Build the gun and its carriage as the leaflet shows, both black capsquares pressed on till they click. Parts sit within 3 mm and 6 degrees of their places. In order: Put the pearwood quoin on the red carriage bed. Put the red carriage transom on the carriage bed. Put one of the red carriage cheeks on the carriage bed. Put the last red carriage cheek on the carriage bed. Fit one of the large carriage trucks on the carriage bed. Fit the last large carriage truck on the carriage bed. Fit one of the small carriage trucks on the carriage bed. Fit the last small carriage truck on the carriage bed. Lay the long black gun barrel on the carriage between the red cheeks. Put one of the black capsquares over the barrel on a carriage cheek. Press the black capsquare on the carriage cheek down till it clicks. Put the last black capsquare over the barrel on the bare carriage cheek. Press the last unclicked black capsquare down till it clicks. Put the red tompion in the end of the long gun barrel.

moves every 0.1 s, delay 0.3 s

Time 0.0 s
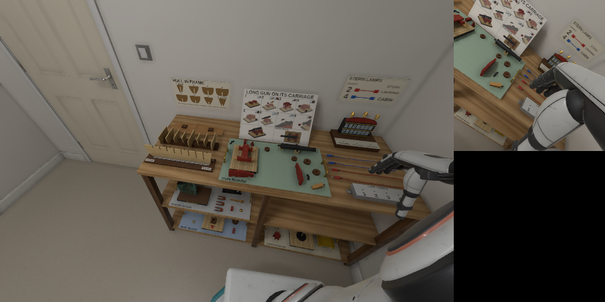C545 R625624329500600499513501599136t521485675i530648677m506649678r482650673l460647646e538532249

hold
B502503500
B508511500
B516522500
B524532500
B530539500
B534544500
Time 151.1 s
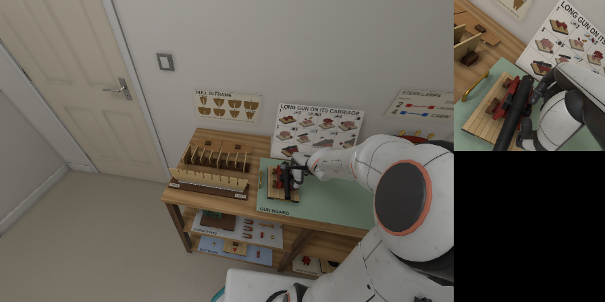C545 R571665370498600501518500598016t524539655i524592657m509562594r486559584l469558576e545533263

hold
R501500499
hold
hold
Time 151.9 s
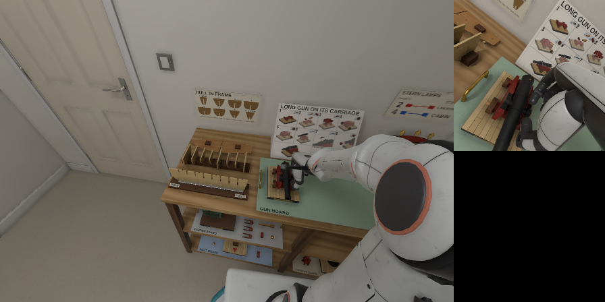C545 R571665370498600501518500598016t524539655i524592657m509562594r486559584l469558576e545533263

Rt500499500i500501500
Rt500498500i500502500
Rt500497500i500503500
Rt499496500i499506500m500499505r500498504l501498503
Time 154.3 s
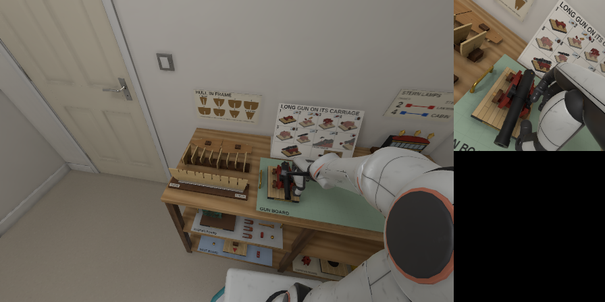C545 R570663363499600501518500598024t523534655i524599656m509562605r486557593l469555584e542532255

R504502498i500500501
hold
hold
R499502499
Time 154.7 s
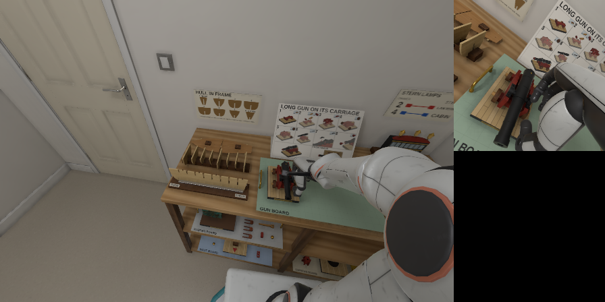C545 R571663362499600501518500598024t523534655i524598656m509562605r486557593l469555584e542532255

R497502500
R497502500
R497502500
R496502499
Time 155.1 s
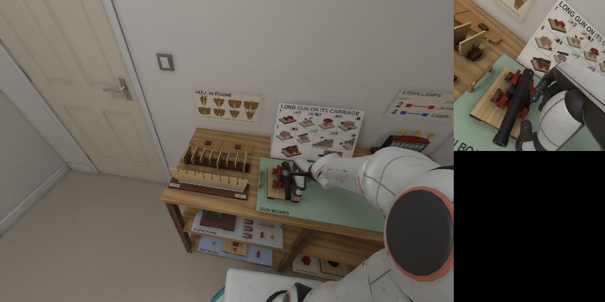C545 R571663362499600501518500598024t523534655i524598656m509562605r486557593l469555584e542532255

R496502499i499502501
hold
hold
R500502499
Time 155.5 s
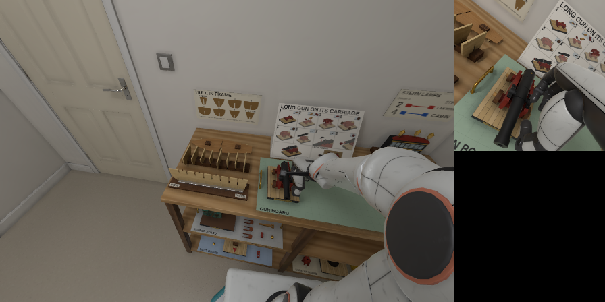C545 R569663363499600501518499598024t523534655i524598656m509562605r486557593l469555584e542532255

R502502499
R503502499
hold
R501499499
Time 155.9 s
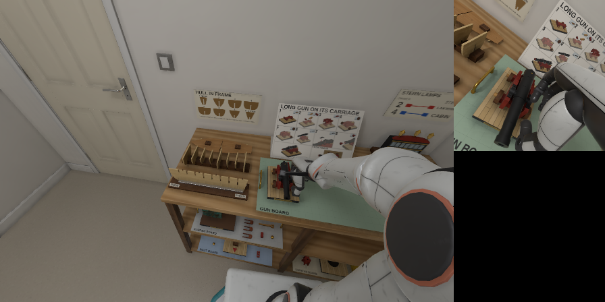C545 R569663363499600501518499598024t523534655i524598656m509562605r486557593l469555584e542532255

R501495499i499501502
R501491500
R500489500i500499499
R500492500
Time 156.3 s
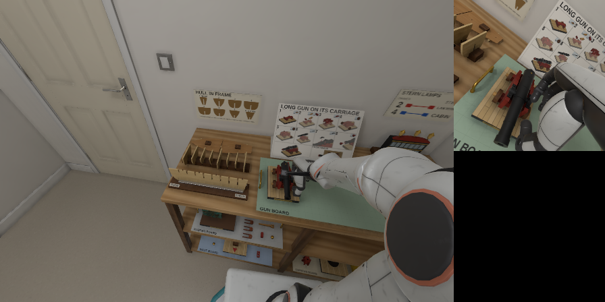C545 R570663362499600500518500598024t523534655i523599657m509562605r486557593l469555584e542532255

hold
hold
R500500499
R500501499
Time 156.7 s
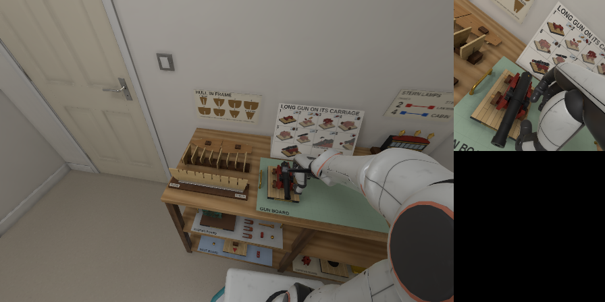C545 R570659362499600500518500598024t523534655i524598657m509562605r486557593l469555584e541532252

R500504499
R500508500
R499509500
R499509500
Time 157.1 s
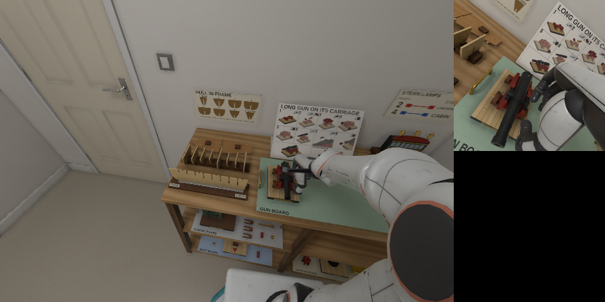C545 R570660362499600500518500598024t523534655i524598656m509562605r486557593l469555584e541532252

hold
R500502499
hold
hold
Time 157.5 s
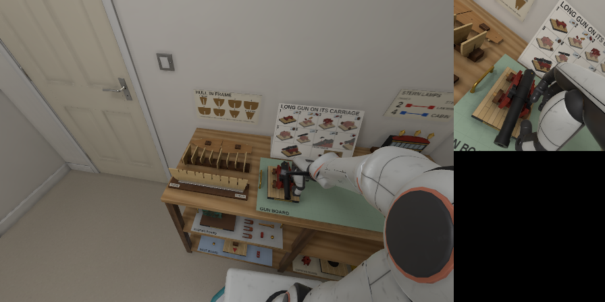C545 R570663363499600500518500598024t523534655i524598656m509562605r486557593l469555584e542532255

hold
Ri500501501
hold
R501503498
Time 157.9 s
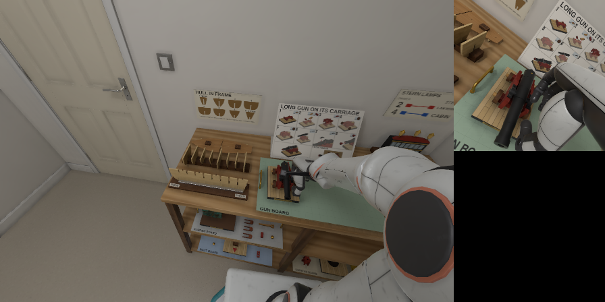C545 R570663363499600501518500598024t523534655i524598656m509562605r486557593l469555584e542532255

R502504498
R502504498i499502502
R503503498
hold
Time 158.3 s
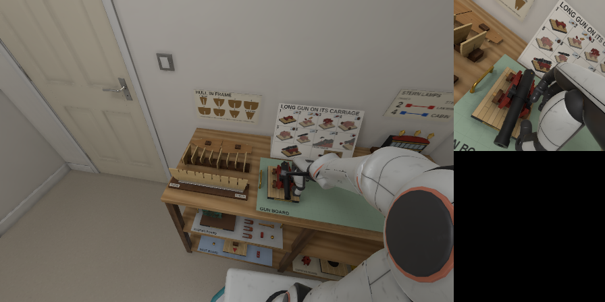C545 R570663363499600501518499598024t523534655i524598656m509562605r486557593l469555584e542532255

hold
R500504499
R498504499
R497504499i499503503
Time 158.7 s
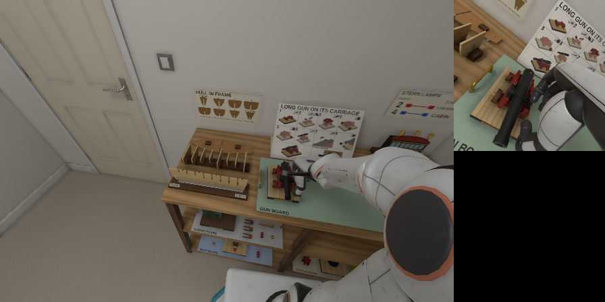C545 R570663363499600501518499598024t523534655i524598656m509562605r486557593l469555584e542532255

R497504499
R496504499
R496504499i499504502
hold
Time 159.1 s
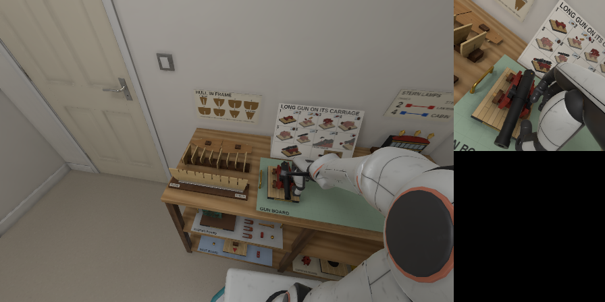C544 R570663363499600501518499598023t523534655i524597656m509562605r486557593l469555584e542532255

hold
R501504499
R502504498i499504502
R503504498
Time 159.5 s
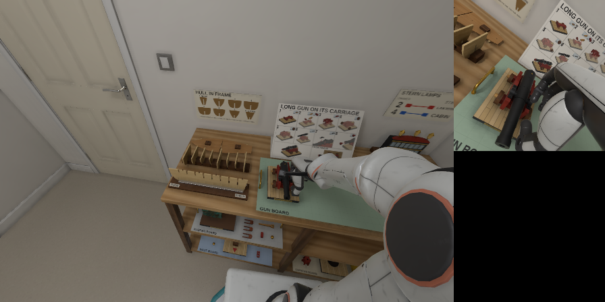C544 R569663363499600501518499598024t523534655i524598656m509562605r486557593l469555584e542532255

hold
R501501499
R501497499
R501493499
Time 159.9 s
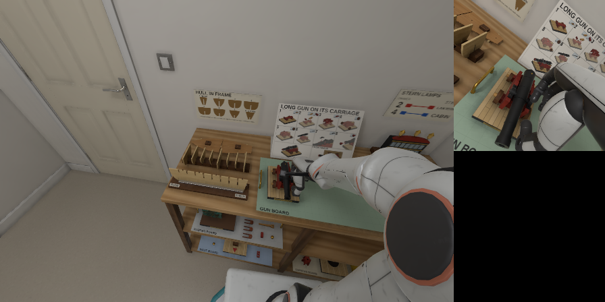C544 R569663363499600501518499598024t523534655i524598656m509562605r486557593l469555584e542532255

R501490500
R500492500i500498499
Ri501497498
hold
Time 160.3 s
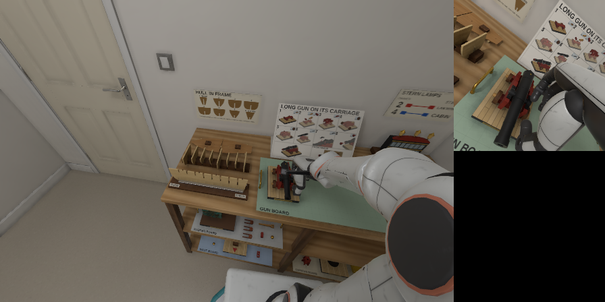C545 R569661362499600500518500598026t523534655i523602658m509562605r486557593l469555584e541532254

hold
hold
R500498499
R500492499
R500486499
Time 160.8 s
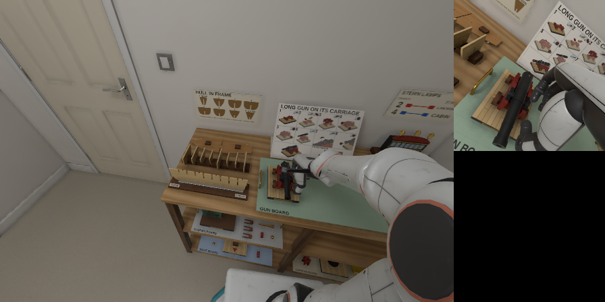C545 R569660362499600500518500598024t523534655i524599656m509562605r486557593l469555584e541532252

R501483500
R501486500
R500491499
hold
